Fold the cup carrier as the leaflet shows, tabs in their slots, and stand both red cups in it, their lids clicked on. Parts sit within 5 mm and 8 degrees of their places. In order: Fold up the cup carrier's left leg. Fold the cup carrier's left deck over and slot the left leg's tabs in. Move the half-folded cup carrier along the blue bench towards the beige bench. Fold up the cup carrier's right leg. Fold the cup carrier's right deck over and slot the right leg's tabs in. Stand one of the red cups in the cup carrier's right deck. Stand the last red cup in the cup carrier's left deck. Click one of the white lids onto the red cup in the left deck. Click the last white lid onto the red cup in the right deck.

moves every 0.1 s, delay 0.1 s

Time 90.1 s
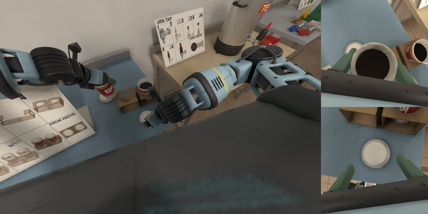C559 R491614307463587531565500576098e580558324 L436589334506581559599500490082e384514252 E481559

L495499479
R500500500
L500500499500499500500
Le503497502
hold
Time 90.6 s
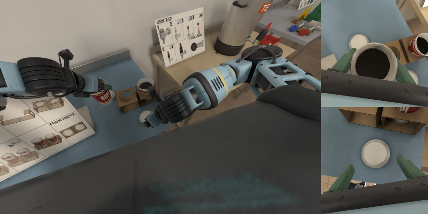C559 R491614307463587531565500576098e580558324 L435589329504581559600500493082e382514249 E481559

hold
L508501504
L517501509
L525502515
L531502518e525501527
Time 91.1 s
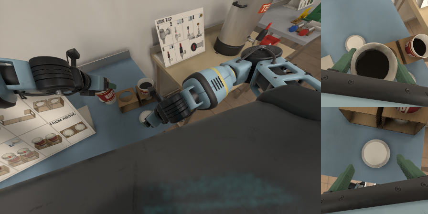C559 R491614307463587531565500576098e579558324 L442590333504581559600500493082e386514255 E481559

L533503519e529500528
L531507517e527503526
L521516511
L509525505
L502531501
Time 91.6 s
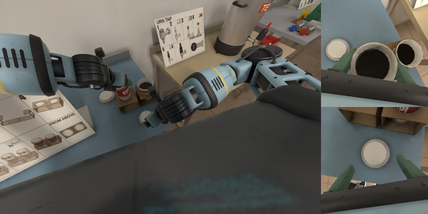C559 R491614307463587531565500576098e579558324 L455597341504581559600500494082e398519267 E481559

L500530499500501500500e502519507
L501524499e502514505
L500516499e502511504
L500511499e502508503
L500508499
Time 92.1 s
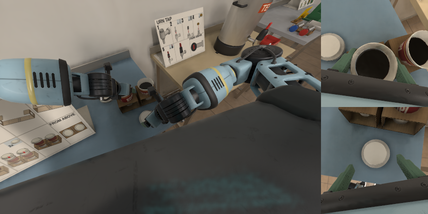C559 R491614307463588531565500576098e579558324 L455610340504581559600500493082e399527270 E481559

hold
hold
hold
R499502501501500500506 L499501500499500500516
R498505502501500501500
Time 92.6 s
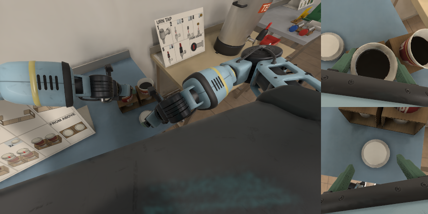C559 R490615307463587532565500576100e579558324 L455610341504581558600500493090e399527270 E481559

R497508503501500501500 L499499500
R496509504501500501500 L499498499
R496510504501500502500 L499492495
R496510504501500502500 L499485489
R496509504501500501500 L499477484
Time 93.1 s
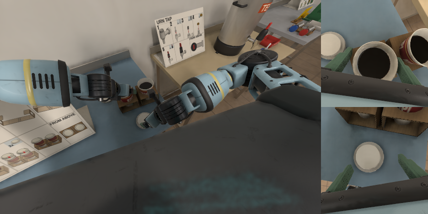C559 R489620309461586533565500576104e579562323 L454607338504581558600500493098e397525268 E481559

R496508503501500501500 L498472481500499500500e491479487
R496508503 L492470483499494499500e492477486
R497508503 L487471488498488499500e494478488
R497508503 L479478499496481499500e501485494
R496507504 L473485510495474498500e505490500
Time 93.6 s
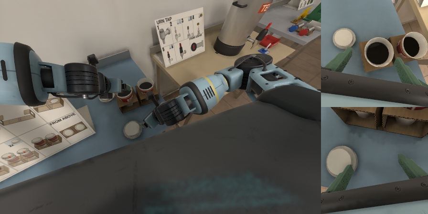C559 R487624311460585534565500576104e578564323 L449592331495583556599498510098e393514262 E481559

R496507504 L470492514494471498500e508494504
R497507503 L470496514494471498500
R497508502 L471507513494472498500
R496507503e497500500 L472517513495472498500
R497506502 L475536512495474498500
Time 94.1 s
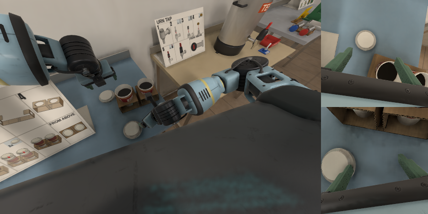C559 R484628313459585534565500576104e577566322 L432593339474589537579498561098e398516266 E481559

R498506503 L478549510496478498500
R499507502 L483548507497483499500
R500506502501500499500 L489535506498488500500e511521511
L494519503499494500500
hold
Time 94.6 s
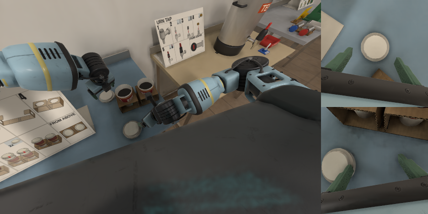C559 R484628313458584533564502577104e577566322 L425614342467591523558500581098e403530273 E481559

hold
hold
R507492496502501498506
R513478491
R515469489e507483504
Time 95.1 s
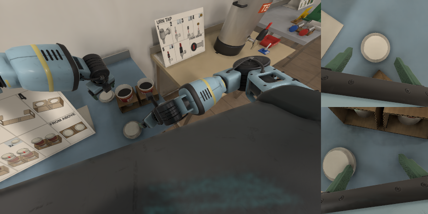C559 R487624311459585534565501576110e579564322 L425614342467591523558500581098e403529273 E481559

R515470489e507482503
R509482493
hold
R500500500
hold
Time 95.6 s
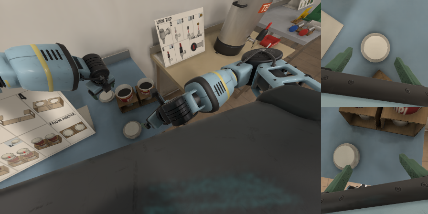C559 R491616308459585534565500576110e581560323 L424614342467591523558500581098e403529273 E481559

R499500499
R493500494
R485501488
R478501481
R473501476e458509502
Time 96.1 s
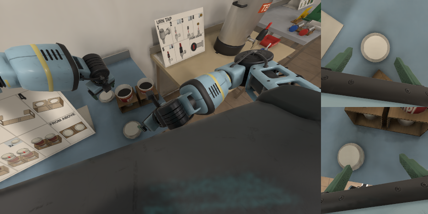C559 R485616303459585534565500576110e572562324 L425614342467591523558500581098e403529273 E481559

R470502475e454508499
R470504477e457509496
R475511487
R481520499499500500500
R485524506
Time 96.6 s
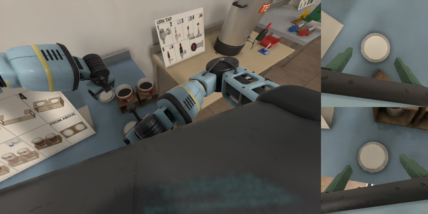C559 R470621295460585534565500576110e554568322 L425614342467591523558500581098e403530273 E481559

R488524508
R491520508
R493514506
R496507503
hold
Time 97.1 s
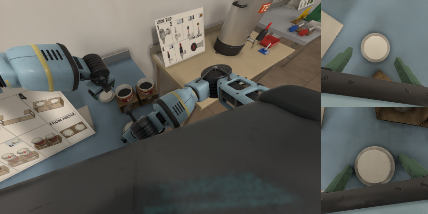C559 R466630298460585534565500576110e552573320 L424614342467591524558500581098e403530273 E481559

hold
R499500500500500500492
R499497500e498496502
R499490500500500501492e499492504
R500481500500500501492 L500500500
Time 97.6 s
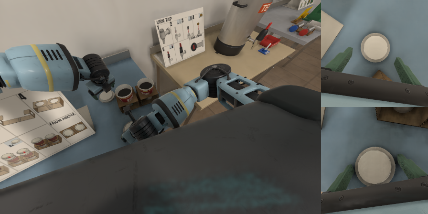C559 R465628298460585535565500576101e551571320 L425614342467591523558500581098e403529273 E481559

R500472500
R500466500500500500492
R500463501e497478506
R500463501500500499492e497476506
R501463502e498477505
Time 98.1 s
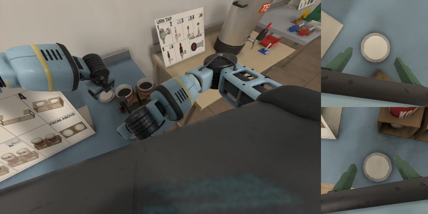C559 R465610298460585535565500576078e550561323 L424614342467591524558500581098e403530273 E481559

R502464505500499500492e502478505
R506466513
R510468524500499500492
R516477536500497499500
R521487547500497499492
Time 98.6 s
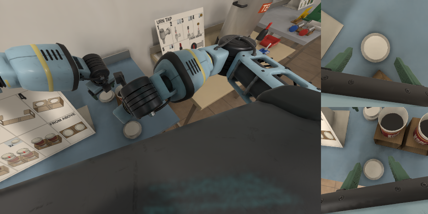C559 R470592308459585533563500578062e560550327 L425614342467591524558500581098e403530273 E481559

R523492551501497500500
R523494552501496500492
R523496552500496500500e540493494
R523496552500497500492
R523497552500497499500
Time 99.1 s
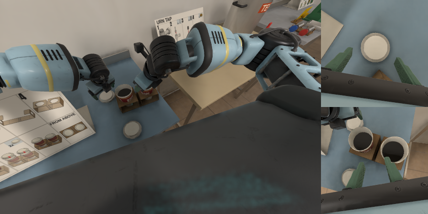C559 R483588337456585530557500582038e584547325 L424614343467591524558500581098e403530273 E481559

R523500552500496499492
R523503552501496500500
R522506550501497500492
R519508541500498500500
R514509530500498500492
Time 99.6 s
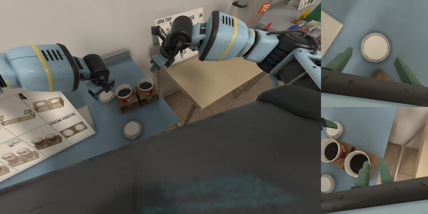C559 R495590363455585527552501585022e592548322 L424614342467591524558500581098e403530273 E481559

R507506516
R502502505501500500494
hold
R500500499500500500497
hold
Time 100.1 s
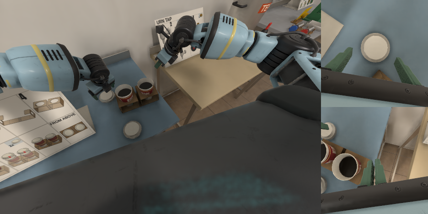C559 R497591367454585527551500586000e593549322 L424614342467591524558500581098e403530273 E481559

hold
R496499487500500500540 L499503501500500500506
R491498473500499500540 L498506502
R487496460500499500540e500495501 L496508503
R485495451500499500540 L495509504
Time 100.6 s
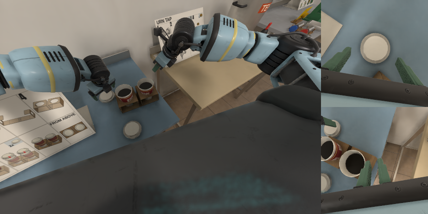C559 R494590357454585527550500586031e593548321 L423616343467591523558500581104e403531274 E481559

R485496446500499500540 L496511504
R484497446500499500540 L496510504
R484500446499499500540 L496510503
R483503446499499501536e480501506 L496509503
R484507448 L497509503
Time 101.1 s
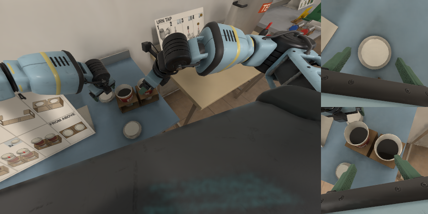C559 R485590327453585526549500587103e586548324 L421621345467591523558500581104e404535274 E481559

R485512449500499500500 L497508502
R486521451499498500500 L497508502
R487528454e469521501 L497509502
R488534459e469525498 L497509502
R489538464500499501500e472529495 L497508503
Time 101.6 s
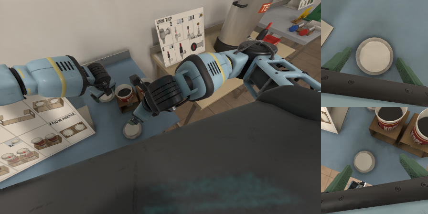C559 R477603301454585525548500588110e569558325 L419626347467591523558500581104e405539275 E481559

R491534471 L498508502
R494524479 L499505501
R497513489 L499501501
hold
hold
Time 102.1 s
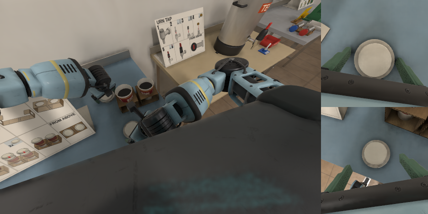C559 R474615292453584525547500588110e562567323 L419628347467591524558500581104e405541275 E481559

hold
hold
L500500500500500500492
hold
L500500500500500500492
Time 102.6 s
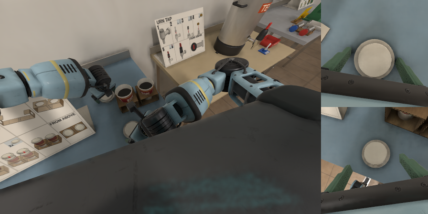C559 R474614292453585525547500588110e562567323 L419628347467591524558500581096e405541275 E481559

L500500500500500500492
hold
L500500500500500500492
hold
L500500500500500500492
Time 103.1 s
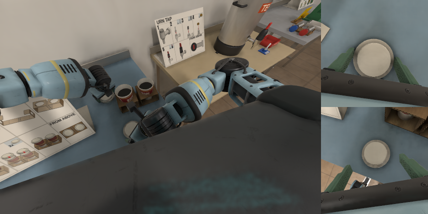C559 R474614292453585525547500588110e562567323 L419629347467591524558500581090e405541275 E481559

L500499500
L500491500
L499482500
L499472500
L500466500
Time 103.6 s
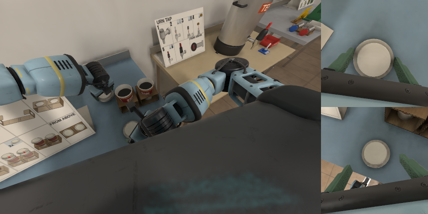C559 R474614292453585525547500588110e562567323 L419621347467591524558500581090e404536274 E481559

L500463501
L500463500e497477495
L501463499e497477494
L503463497500501500500e497476493
L509464491500502500500
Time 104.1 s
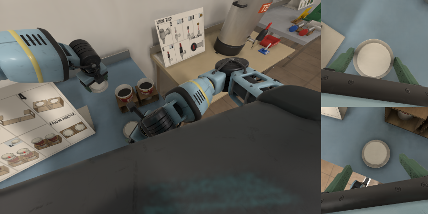C559 R474615292453585525547500588110e562567323 L419600346467591524559500581090e401523271 E481559

L517466484500504500500
L528475474499507500500
L537484466499509500500
L541491463500509500500
L541498463500509499500
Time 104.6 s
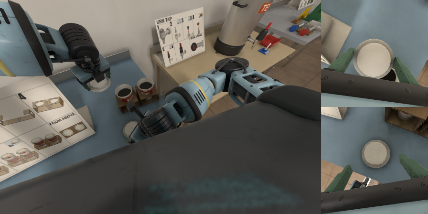C559 R474614292453585525547500588110e562567323 L436588331470591529569500572090e400512266 E481559

L533506470499508499500e506493501
L523512478499505500500
L512510489500503500500
L504505497
hold
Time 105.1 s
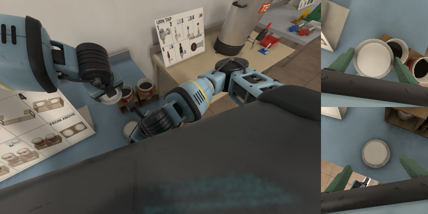C559 R474615292453585525547500588110e562567323 L446592322473591531576500566090e402511267 E481559

hold
L504502508
L508505517
L512507526
L514509530500500500500
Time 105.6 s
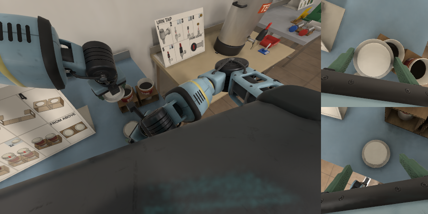C559 R474615292453585525547500588110e562567323 L450593328473591531575500566090e406514271 E481559

L512512525
L508515518
L504514509
L501513503
L500510500
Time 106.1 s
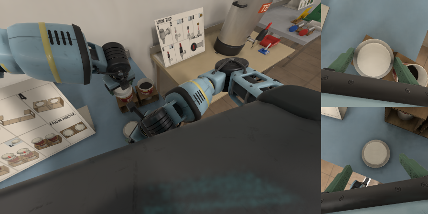C559 R474615292453585525547500588110e562567323 L453601337473591531575500566090e413521276 E481559

L500508500
L500506500
L500506500
L499506499
hold
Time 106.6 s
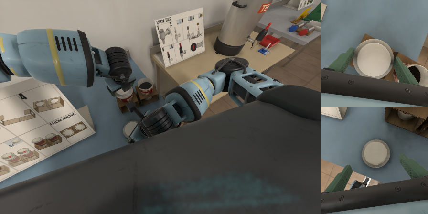C559 R474615292453585525547500588110e562567323 L454602337473591531575500566090e413522277 E481559

hold
L498503500
L498500500
L498499500
L499497500
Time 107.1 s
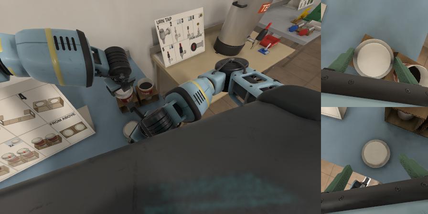C559 R474615292453585525547500588110e562567323 L453602337474591531575500566090e413522276 E481559

hold
hold
hold
R498502501499500500494 L500500500500500500514
R497505502 L500502500
